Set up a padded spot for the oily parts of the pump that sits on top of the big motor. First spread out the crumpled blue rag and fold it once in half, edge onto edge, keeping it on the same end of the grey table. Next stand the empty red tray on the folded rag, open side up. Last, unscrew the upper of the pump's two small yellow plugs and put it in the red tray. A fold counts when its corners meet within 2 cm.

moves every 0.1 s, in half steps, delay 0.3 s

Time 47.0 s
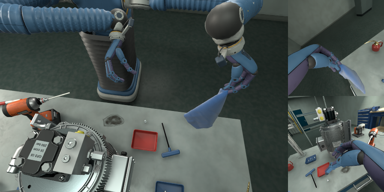C562 R489634342553557438424500435050t515509644i523574642m506574642r490575637e361587370 L578616315497597476402502520000t506462642i518455643m507450647r490458638e621605430

hold
hold
hold
hold
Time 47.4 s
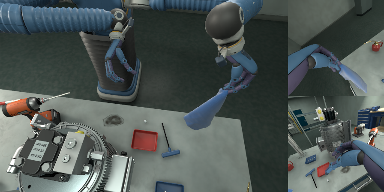C562 R489634342553557438424500435050t515509644i523574642m506574642r490575637e361587370 L578616315497597476402502520000t506462642i518455643m507450647r490458638e621605430

hold
hold
hold
hold
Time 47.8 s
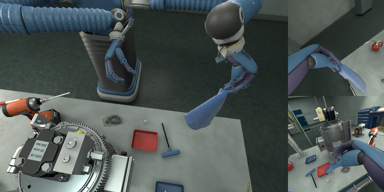C562 R489634342553557438424500435050t515509644i523574642m506574642r490575637e361587370 L578616315497597476402502520000t506462642i518455643m507450647r490458638e621605430

hold
hold
hold
hold
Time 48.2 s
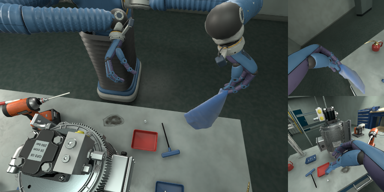C562 R489634342553557438424500435050t515509644i523574642m506574642r490575637e361587370 L578616315497597476402502520000t506462642i518455643m507450647r490458638e621605430

hold
hold
hold
hold
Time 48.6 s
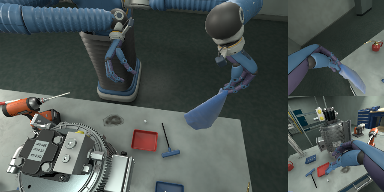C562 R489634342553557438424500435050t515509644i523574642m506574642r490575637e361587370 L578616315497597476402502520000t506462642i518455643m507450647r490458638e621605430

hold
hold
hold
hold
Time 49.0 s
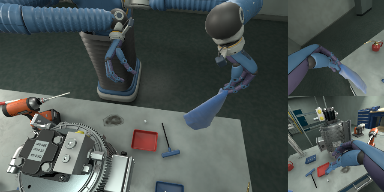C562 R489634342553557438424500435050t515509644i523574642m506574642r490575637e361587370 L578616315497597476402502520000t506462642i518455643m507450647r490458638e621605430

hold
hold
hold
hold
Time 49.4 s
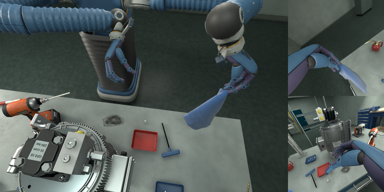C562 R489634342553557438424500435050t515509644i523574642m506574642r490575637e361587370 L578616315497597476402502520000t506462642i518455643m507450647r490458638e621605430

hold
hold
hold
hold
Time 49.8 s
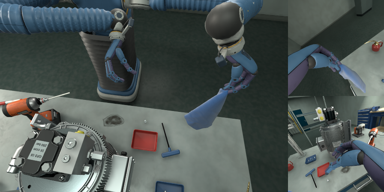C562 R489634342553557438424500435050t515509644i523574642m506574642r490575637e361587370 L578616315497597476402502520000t506462642i518455643m507450647r490458638e621605430

hold
hold
hold
hold
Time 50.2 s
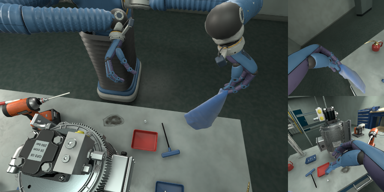C562 R489634342553557438424500435050t515509644i523574642m506574642r490575637e361587370 L578616315497597476402502520000t506462642i518455643m507450647r490458638e621605430

hold
hold
hold
hold
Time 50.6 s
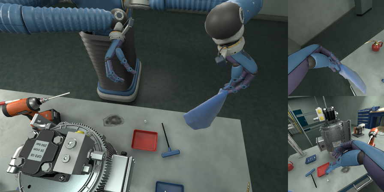C562 R489634342553557438424500435050t515509644i523574642m506574642r490575637e361587370 L578616315497597476402502520000t506462642i518455643m507450647r490458638e621605430

R501500503501500498500
R503504503504500495500
R506510505510500492500e506510496
R510518507514500489500e510506498
R517524512517500486500e510504498 Le501496503
R519530515524502482500e511508496
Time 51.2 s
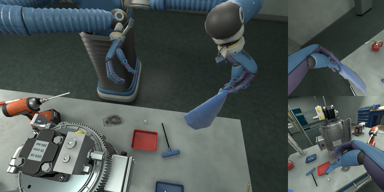C562 R490636343555558439424503435050t515509644i523574642m506574642r490575637e361588370 L578616315497597476402502520000t506462642i518455643m507450647r490458638e621605430

R523532517528504478500e511508496
R526540521533506476500e511512494
R530542525539508472500e513510495
R534540531543512469500e513508495
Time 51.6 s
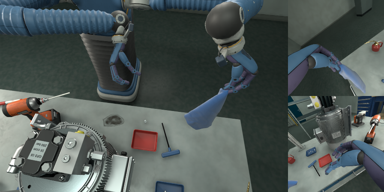C562 R494642345561559447425521438050t515509644i523574642m506574642r490575637e362588370 L578616315497597476402502520000t506462642i518455643m507450647r490458638e621604430

R535544538548516467500e514516493
R538542542552520462500e516516494
R542536543558524461500e516518494
R545528550562530460500e516514494
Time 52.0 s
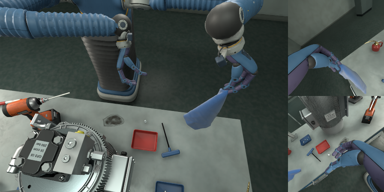C562 R502652351570559459429553454050t515509644i523574642m506574642r490575637e364589369 L578616315497597476402502520000t506462642i518455643m507450647r490458638e621604430

R547524550569536461500e519518493
R550512549571540460500e518514495
R552508550575546462500e517524492
R556498546580550464500e517524492
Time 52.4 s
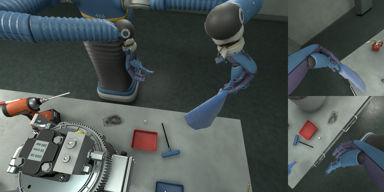C562 R512659361579553468444583498050t515509644i523574642m506574642r490575637e366592368 L578616315497597476402502520000t506462642i518455643m507450647r490458638e621604430

R559486540584554466500e519520493
R558478531588558468500e517526492 Le500498500
R559468520589562468500e518528490
R559466512592564472500e518532490
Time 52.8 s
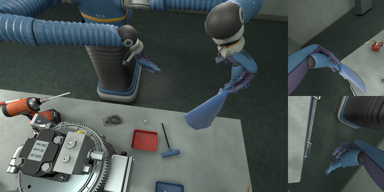C562 R524661371581549467477577560050t515509644i523574642m506574642r490575637e369593367 L578616315497597476402502520000t506462642i518455643m507450647r490458638e621604430

R558458498596564474500e519530491
R556456484597566476500e518536490
R552458469597566476500e518538490
R546456457597566476500 Le499502497
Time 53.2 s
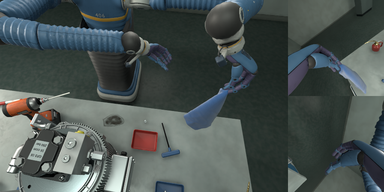C562 R537655374575556465527522594050t515509644i523574642m506574642r490575637e372595367 L578616315497597476402502520000t506462642i518455643m507450647r490458638e621603431

R539458448594564477500
R536470437593562479500
R529472427591562478500
R522480424589562479500
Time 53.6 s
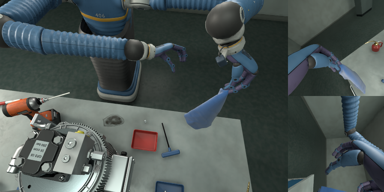C562 R547647367569568475566455561050t515509644i523574642m506574642r490575637e376598366 L578616315497597476402502520000t506462642i518455643m507450647r490458638e621603430

R513490420584562479500
R504498418580560479500e522528495
R497508420575558480500e518530495
R493514424570554482500e520528496
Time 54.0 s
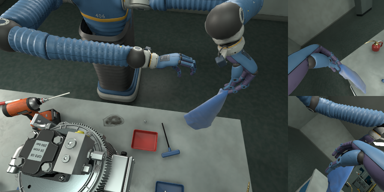C562 R554644352571570491569429487050t515509644i523574642m506574642r490575637e378602365 L578616315497597476402502520000t506462642i518455643m507450647r490458638e621604430

R488520431563552483500e521522497
R482524434558550485500e519518498
R478528443552548487500e519518498
R477526450545544488500e521514498
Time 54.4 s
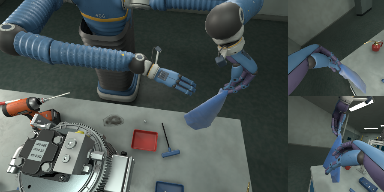C562 R554646335578563498542446427050t515509644i523574642m506574642r490575637e381607364 L578616315497597476402502520000t506462642i518455643m507450647r490458638e621604430

R477528459540538490500e518510499
R478528466534534494500e522510499
R479520473528530495500e518510499
R482518481522524495500e518508499
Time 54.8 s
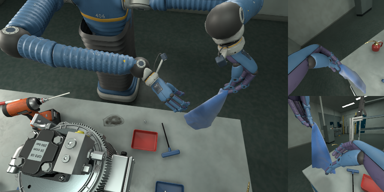C562 R550652323582556494509476403050t515509644i523574642m506574642r490575637e383609364 L578616315497597476402502520000t506462642i518455643m507450647r490458638e621604430

R486514487517518497500e513508500
R491508491512514499500e515504500
R493502497e513506500
R496498500e509506500
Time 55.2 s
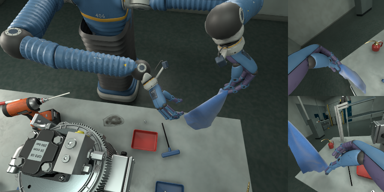C562 R546658317583554488489496401050t515509644i523574642m506574642r490575637e384611364 L578616315497597476402502520000t506462642i518455643m507450647r490458638e621604430

R497496501500500500500e509506500
Re511502501
R498496504
hold
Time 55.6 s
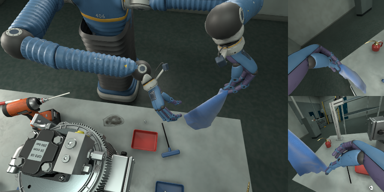C562 R545659316583555487484500401050t515509644i523574642m506574642r490575637e384611363 L578616315497597476402502520000t506462642i518455643m507450647r490458638e621604430

R504500502t500496499i500504500m500504500r500504500e514522498
R516506499t500494499i500506500m500506500r500506500e524548496
R529514500e533572495
R536520499e538582498
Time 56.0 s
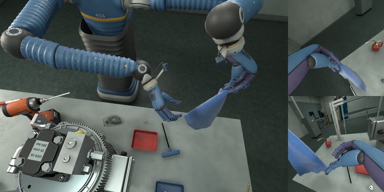C562 R545659316583555487484500401051t515509644i523574642m506574642r490575637e384611364 L578616315497597476402502520000t506462642i518455643m507450647r490458638e621604430

R538522498e546582501
R541522497e548582505
R541522497e551582508
R540522499e552580511
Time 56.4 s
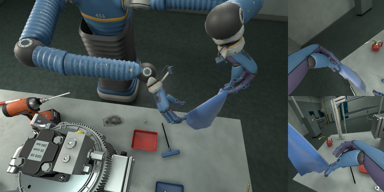C562 R552663315583555487484500401062t515503643i523580642m506580642r490580637e389622363 L579616315497597476402502520000t506462642i518455643m507450647r490458638e621604430

R537518497499502497500e550564512
R534518498e547542513
R522512499
hold
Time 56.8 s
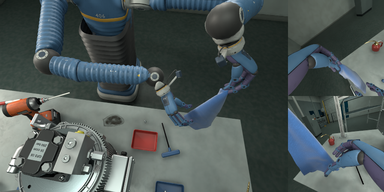C562 R561668314583555487484500401062t515503643i523580642m506580642r490580637e397638364 L578616315497597476402502520000t506462642i518455643m507450647r490458638e621604430

R499500502 L497496503
hold
hold
hold
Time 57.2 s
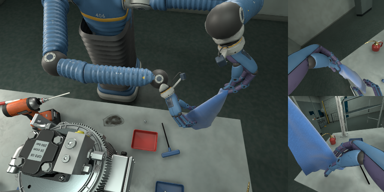C562 R565671314583554486484500401062t515503643i523580642m506580642r490580637e403643366 L579616315497597476402502520000t506462642i518455643m507450647r490458638e621603430

Rt500502500i500498500m500498500r500498500
Rt500505501i500495500m500495500r500495500
Rt500505501i500495500m500495500r500495500
Rt500505501i500495500m500495500r500495500
Rt500504500i500495500m500495500r500495500
Rt500503500i500495500m500495500r500495500
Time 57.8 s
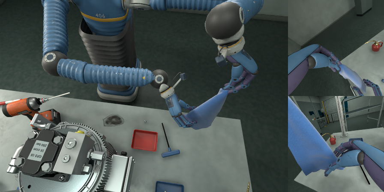C562 R565671313583554486484500401058t515505644i523578642m506578642r490578637e403643366 L578616315497597476402502520000t506462642i518455643m507450647r490458638e621603430

Rt500504500i500495500m500495500r500495500
Rt500505500i500495500m500495500r500495500
Rt500505500i500495500m500495500r500495500
Rt500505500i500495500m500495500r500495500
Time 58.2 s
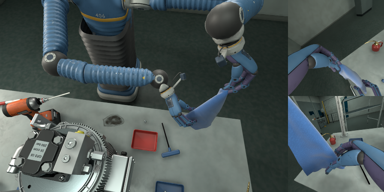C562 R565671313583554486484500401045t515511644i523571642m506571642r490571637e403643366 L578616315497597476402502520000t506462642i518455643m507450647r490458638e621603430

Rt500505500i500495500m500495500r500495500
Rt500505500i500495500m500495500r500495500
Rt500505500i500495500m500495500r500495500
Rt500505500i500495500m500495500r500495500
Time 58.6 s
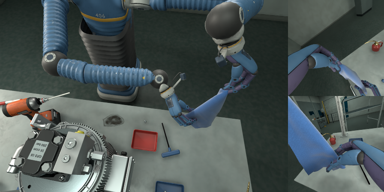C562 R565671313583554486484500401032t515517644i523564642m506565642r490565637e403643366 L578616315497597476402502520000t506462642i518455643m507450647r490458638e621603430

Rt500505500i500495500m500495500r500495500
Rt500505500i500495500m500495500r500495500
Rt500505500i500495500m500495500r500495500
Rt500504500i500494500m500495500r500495500
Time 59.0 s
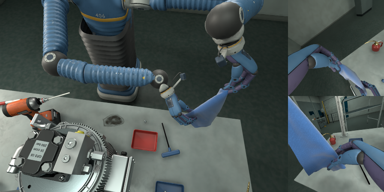C562 R565671313583554486484500401020t515523644i523558642m506558642r490559637e403643366 L578616315497597476402502520000t506462642i518455643m507450647r490458638e621603430

Rt500504500i500494500m500495500r500495500
Ri500494500m500495500r500495500
Rt500503499i500494500m500495500r500495500
Rt500503499i500494500m500495500r500495500
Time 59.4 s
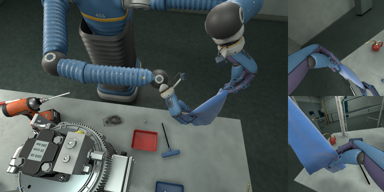C562 R565671313583554486484500401007t515529644i523551643m506552642r490552638e403643366 L578616315497597476402502520000t506462642i518455643m507450647r490458638e621603430

Rt500504499m500495499r500495500
Rt500501500i499497498m500498499r500496500
Rt500512499i497492495m500496497
Rt501524497i495486493m500493496
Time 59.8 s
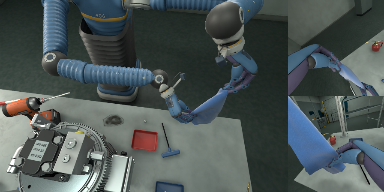C562 R565671313583554486484500401000t515531644i524546644m506546643r490546638e403643366 L578616315497597476402502520000t506462642i518455643m507450647r490458638e621603430

Rt502534495i494482491m499491495
hold
hold
Ri491486492
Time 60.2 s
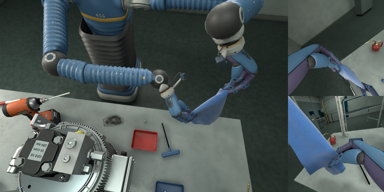C562 R565671313583554486484500401000t515532644i523545643m506545643r490542638e403643366 L578616315497597476402502520000t506462642i518455643m507450647r490458638e621603430

hold
hold
Rt506529494i496482490m501487494
hold
